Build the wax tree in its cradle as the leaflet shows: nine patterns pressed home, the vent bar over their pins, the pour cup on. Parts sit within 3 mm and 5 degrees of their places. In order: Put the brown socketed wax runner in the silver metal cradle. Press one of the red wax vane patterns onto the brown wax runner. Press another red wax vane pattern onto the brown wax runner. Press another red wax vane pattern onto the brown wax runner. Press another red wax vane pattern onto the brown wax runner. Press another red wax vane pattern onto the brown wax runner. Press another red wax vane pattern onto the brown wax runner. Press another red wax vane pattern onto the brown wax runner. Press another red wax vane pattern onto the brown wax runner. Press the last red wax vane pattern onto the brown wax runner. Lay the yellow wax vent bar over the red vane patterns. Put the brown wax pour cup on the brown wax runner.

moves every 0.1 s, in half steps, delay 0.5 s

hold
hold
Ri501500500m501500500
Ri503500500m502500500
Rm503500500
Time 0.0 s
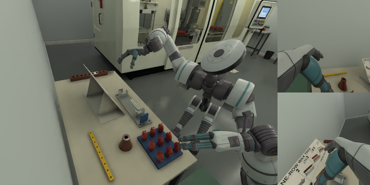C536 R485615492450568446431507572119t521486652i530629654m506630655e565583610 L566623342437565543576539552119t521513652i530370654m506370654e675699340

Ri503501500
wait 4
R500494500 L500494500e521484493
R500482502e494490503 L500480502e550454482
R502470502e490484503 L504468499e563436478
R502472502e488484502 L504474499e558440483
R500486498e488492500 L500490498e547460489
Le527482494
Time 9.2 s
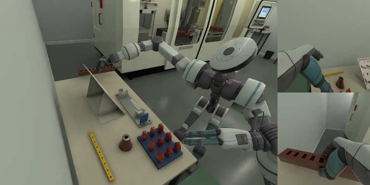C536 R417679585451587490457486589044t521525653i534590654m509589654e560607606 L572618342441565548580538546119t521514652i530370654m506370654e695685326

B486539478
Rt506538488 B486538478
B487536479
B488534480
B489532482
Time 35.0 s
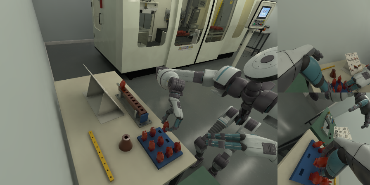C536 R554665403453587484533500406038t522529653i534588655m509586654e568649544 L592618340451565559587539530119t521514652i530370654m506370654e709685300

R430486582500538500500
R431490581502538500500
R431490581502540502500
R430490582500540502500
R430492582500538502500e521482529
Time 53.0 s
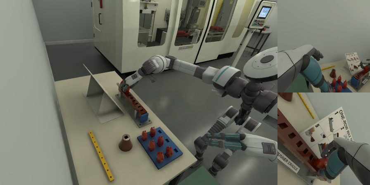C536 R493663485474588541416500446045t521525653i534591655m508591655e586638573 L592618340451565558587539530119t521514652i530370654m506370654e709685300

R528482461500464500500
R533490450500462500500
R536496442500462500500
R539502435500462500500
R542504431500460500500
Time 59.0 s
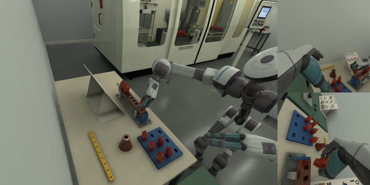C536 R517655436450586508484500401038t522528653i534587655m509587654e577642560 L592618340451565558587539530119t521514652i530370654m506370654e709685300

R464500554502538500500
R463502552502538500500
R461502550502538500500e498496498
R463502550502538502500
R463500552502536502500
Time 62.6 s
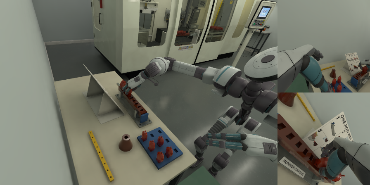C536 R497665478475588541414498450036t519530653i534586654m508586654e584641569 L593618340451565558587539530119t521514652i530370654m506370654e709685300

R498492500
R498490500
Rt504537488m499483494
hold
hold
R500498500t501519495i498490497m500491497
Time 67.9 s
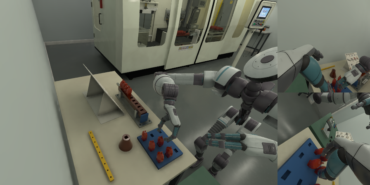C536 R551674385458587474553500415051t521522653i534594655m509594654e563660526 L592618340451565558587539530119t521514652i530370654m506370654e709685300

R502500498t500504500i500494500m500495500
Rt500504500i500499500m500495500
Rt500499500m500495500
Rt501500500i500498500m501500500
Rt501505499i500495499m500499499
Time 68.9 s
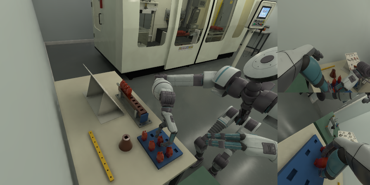C536 R550683384457586473553500415042t521525653i534588655m509587655e564664526 L592618340451565558587539530119t521514652i530370654m506370654e709685300

R499462504500510500500e494478501
R489456518500522500500t501510498i499494499
R477450536500530500500t501511498m500496499
R469450551500534500500t501512498i499493499m500495499
R461456563500536500500
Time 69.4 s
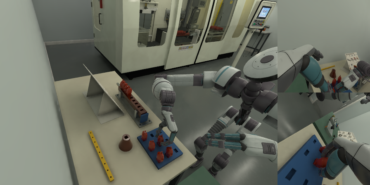C536 R550680384457586473553500415039t521527653i534587655m509586654e564662525 L592618340451565558587539530119t521514652i530370654m506370654e709685300

R456462569500538500500
R454466572500538500500
R452470572500538500500e515474548
R450474572500538500500e515472546
R453476574500538500500
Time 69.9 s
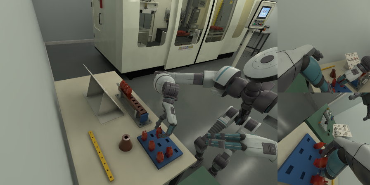C536 R544668392452586484532500405038t521527653i534586655m509586654e564655532 L592618340451565559587539530119t521514652i530370654m506370654e709685300

R453480574500538500500
R452482572500538502500
R452488570502538502500
R454488568502538500500
R454488568502538500500
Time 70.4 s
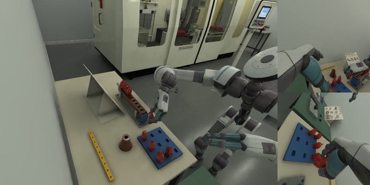C536 R532660412450587501498500400038t521527653i534586655m509586654e568649544 L592618340451565558587539530119t521514652i530370654m506370654e709685300

R455490565500538500500e509484519
R455494565500538502500e509486517
R455494565502538502500e506490511
R457496563502538500500e506492511
R455496564502538500500
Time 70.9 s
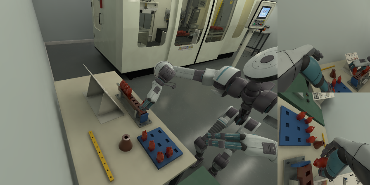C536 R519656432454587518464500407038t521527653i534586655m509586654e572645552 L592618340451565559587539530119t521514652i530370654m506370654e709685300

R455498565502538502500
R457500563502536502500
R458500559500532500500
R468500545500524500500
R479500532502518502500
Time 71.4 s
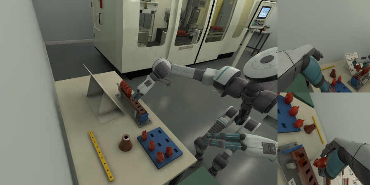C536 R508654450463587533434500424038t521527653i534586655m509586654e574643556 L592618340451565558587539530119t521514652i530370654m506370654e709685300

R488498514
hold
R500500498500500500500t502512498m499495498
hold
R502502502
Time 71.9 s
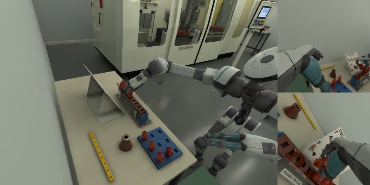C536 R498654465473587542416500446038t521527653i534586655m509586654e574642557 L592618340451565558587539530119t521514652i530370654m506370654e709685300

R511512506
R518524513502498500500
R521532517
R521534517500498498500
R514530510
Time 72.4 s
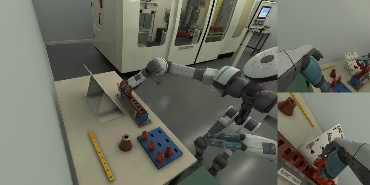C536 R498654466474586543415500448038t522527653i534586655m509586654e574642557 L592618340451565558587539530119t521514652i530370654m506370654e709685300

R505524503
R500522498t501508499i498494499m500498500
R500520498
R500514500t501509498i499494498m500497499
hold
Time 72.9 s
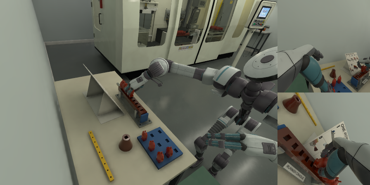C536 R502661470474586543415501447038t522527653i534586655m509585654e579643563 L592618340451565559587539530119t521514652i530370654m506370654e709685300

Rt502510498i499493498
Rt502511498m501496499
Rt503515497i499491498m500494498
R500508500t504527493i498485496m500488496
R500512500t505537488i498480494m500483494
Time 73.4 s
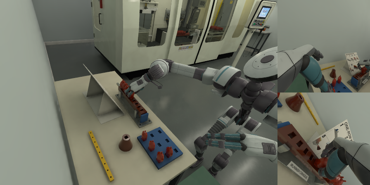C536 R502665470474586543415501447038t521527653i534587655m508586654e579643564 L592618340451565558587539530119t521514652i530370654m506370654e709685300

R500516500i498480494
R500520500t505537488i498480494e503496504
R500524500m499483494
R500526498t505536489i497480495
hold
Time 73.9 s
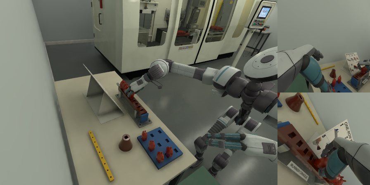C536 R502665470474586543415501447037t521529652i534586654m508585654e579643564 L592618340451565558587539530119t521514652i530370654m506370654e709685300

hold
R498514500
R500506500
R500498500
R500492498
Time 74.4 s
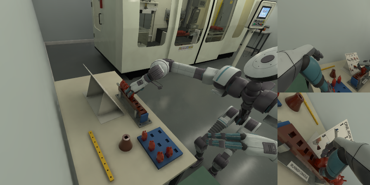C536 R502665470473586543415500447036t519529652i534585654m507586654e580643564 L593618340451565558587539530119t521514652i530370654m506370654e709685300

R500490498
hold
hold
R502498500t503528492i498485496m500487495
R502500500t501510498i499495499m500495499
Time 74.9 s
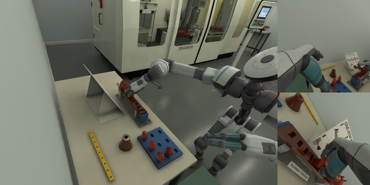C536 R502665470474586543415501447036t520529653i534585655m508585654e579643564 L592618340451565558587539530119t521514652i530370654m506370654e709685300

R502502500t500499500i500501500m500501500
hold
Ri500501500
R502498498t500500499i500501500m500501500
R505484491t500498500i500503500m500503500
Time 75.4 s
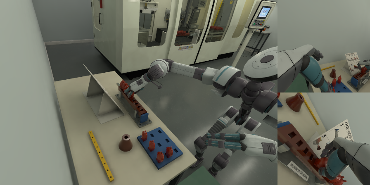C536 R502665470474587543416501447037t521529653i535586655m508586654e579643564 L592618340451565558587539530119t521514652i530370654m506370654e709685300

R509466482t501494500i499507500m500507500
R514452476m501508500
R516448473502498500500t501497501i499503500m501504500
R521448468502488500500m501500500
R527450462500478500500t500501500e490486487
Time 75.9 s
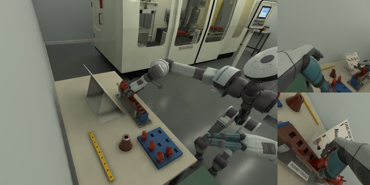C536 R503664469474586543415501447042t520526652i535589655m508589655e579643563 L592618340451565558587539530119t521514652i530370654m506370654e709685300

R535458450500470500500
R543468437500464500500
R547484426500460500500
R550494419498460498500
R554504415498462498500e483506470
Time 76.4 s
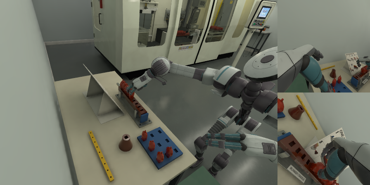C536 R507651461470586541420501440052t521522653i534594655m509594654e575641557 L592618339451565558587539530119t521514652i530370654m506370654e709685300

R555506413500462498500
R557510410500460500500
R557512406498460500500
R557514408498462498500
R555512409500462498500e478512449
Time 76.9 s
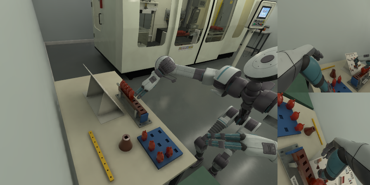C536 R519646441458586529445501417051t521522653i534594655m509594654e571642551 L592618340451565558587539530119t521514652i530370654m506370654e709685300

R555512409500462498500
R555512409500460498500
R555514411498460498500
R551516413498462498500
R550520416498462500500e487518441
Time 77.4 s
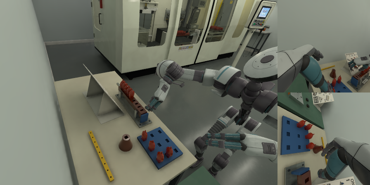C536 R534649417451586513477501403051t521522653i534594655m509594654e565646539 L592618340451565558587539530119t521514652i530370654m506370654e709685300

R550524417500460500500e488516447
R548530420500460498500
R543538425498462498500
R540548431498464500500
R535554440498466500500
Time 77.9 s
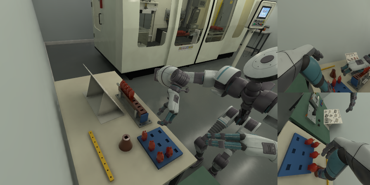C536 R548653393450587495512501401051t521522653i534594655m509594654e560650522 L592618340451565558587539530119t521514652i530370654m506370654e709685300

R527546453500472500500
R518536469500482498500
R510518484
hold
hold
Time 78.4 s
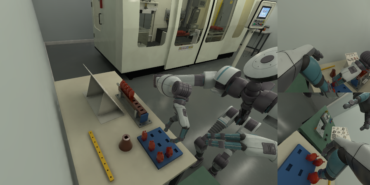C536 R559663373455587478544501410051t521522653i534594655m509594654e559658509 L592618339451565558587539530119t521514652i530370654m506370654e709685300

R500500502500498500500
hold
hold
R495522497
R491542495500502500500
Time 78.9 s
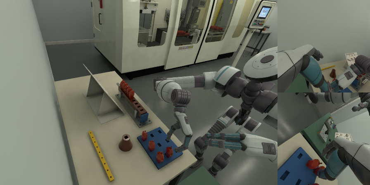C536 R562668368457587475551500414051t521522653i534594655m509594654e559661506 L592618340451565558587539530119t521514652i530370654m506370654e709685300

R489556496
R489554496498502500500e508522513
R493550497e508518513
R498536498t500501500i500497500m500498500
R500520498t500504500i500494500m500495500
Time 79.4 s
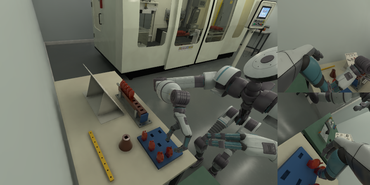C536 R561673368458587475552500414051t521522653i534594655m509594654e560663507 L592618340451565558587539530119t521514652i530370654m506370654e709685300

Ri500494500m500495500
R502500498t500504500i500494500m500495500
R502500498t500504500i500499500m500495500
Rt500499500m500495500
Ri500498499m500499500
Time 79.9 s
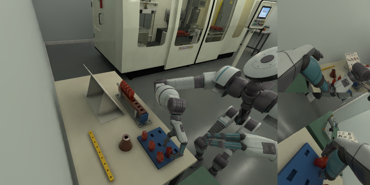C536 R560683367457587474551500414048t521523653i534591655m509592654e562667509 L592618340451565558587539530119t521514652i530370654m506370654e709685300

Rt500504499i499495499m500499499
Rt501510499i499494499m500498499
R500498500t501513498i499493499m500496498
R500488500
R500474500i499492498m500495498
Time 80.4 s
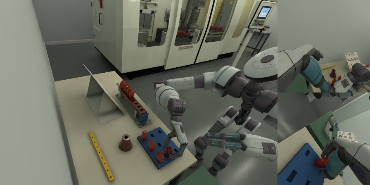C536 R560683367457587474551500414042t521525653i534588655m509586655e562668508 L592618340451565558587539530119t521514652i530370654m506370654e709685300

R500466502500504500500t501511498m500495499
R497464507500510500500
R489460518500520500500i499493499
R477456534500530500500
R467458552500534500500
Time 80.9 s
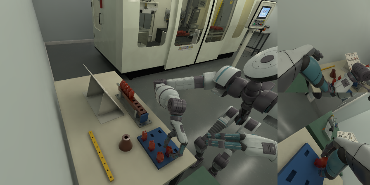C536 R560681367457587474551500414039t521527653i534586655m509586654e561667508 L592618340451565558587539530119t521514652i530370654m506370654e709685300

R459462565500536500500
R453466574500538500500
R451470576500538500500e505472556
R449474579500538500500e507472558
R448476581502538502500e508476555
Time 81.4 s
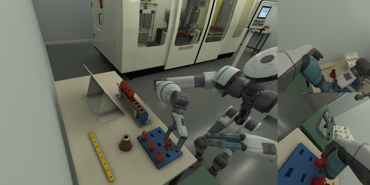C536 R555671374453587483533500406038t521527653i534586655m509586654e560662511 L592618339451565559587539530119t521514652i530370654m506370654e709685300

R448478581502538502500e512482549
R449482579500538500500e512478551
R449484577500538500500e512480549
R447486577502538500500
R447484577502536500500
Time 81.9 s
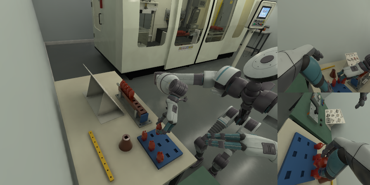C536 R542663395450587500499499400038t521527653i534586655m509586654e562655526 L592618340451565559587539530119t521514652i530370654m506370654e709685300

R449486577500536500500
R451488574500538502500
R449490575502538502500
R448490573502538500500e510484527
R449492575502538500500
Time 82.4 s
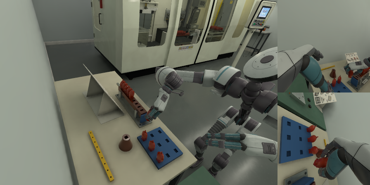C536 R529659416453587517466500406038t521527653i534586655m509586654e565651538 L592618339451565559587539530119t521514652i530370654m506370654e709685300

R451492574500538500500
R449492575500538502500
R448492573502536502500
R452494568502532500500
R462496554502524500500
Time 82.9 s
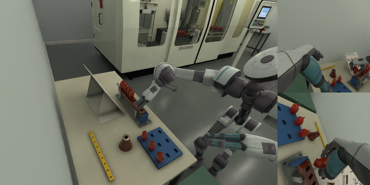C536 R516656437462587531436500423038t521527653i534586655m509586654e569647546 L592618339451565558587539530119t521514652i530370654m506370654e709685300

R473498538500518500500e503488510
R487498520e503492508
hold
hold
R502500498502500502500
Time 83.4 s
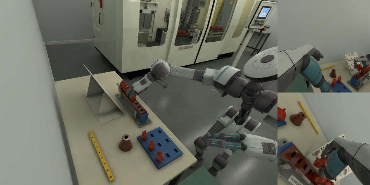C536 R504654455473587541416500445038t521527653i534586655m509586654e571646550 L592618340451565558587539530119t521514652i530370654m506370654e709685300

hold
hold
R509512507498500498500
R518524513
R521532519498500498500
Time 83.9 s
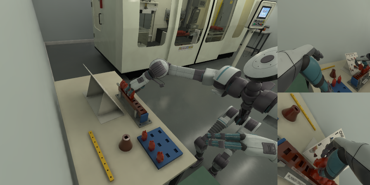C536 R502654458474587543414500449038t521527653i534586655m509586654e571645551 L592618340451565558587539530119t521514652i530370654m506370654e709685300

R521534517498500498500
R513530508
R504526501
R500522498t500511498
R500518500
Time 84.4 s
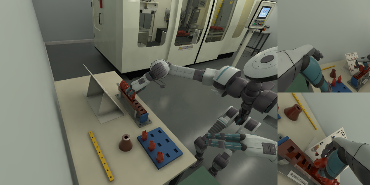C536 R505658460475587542414500449038t521527653i534586655m509586654e573645555 L592618340451565559587539530119t521514652i530370654m506370654e709685300

R500510502
R500504500
hold
hold
R500508500500500498500t502515497i499491498m500494498
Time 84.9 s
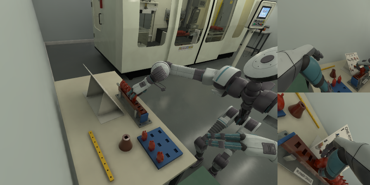C536 R507665461475588542414500449038t520527653i534586655m509586654e576646558 L592618339451565558587539530119t521514652i530370654m506370654e709685300

R500512500t503527493i499485496m499488496
R500516500t505537489i498480494m499483494
R498518500t506537488
R498522500i497480495m500482494
R498524500
R498524500t507537488i497480494
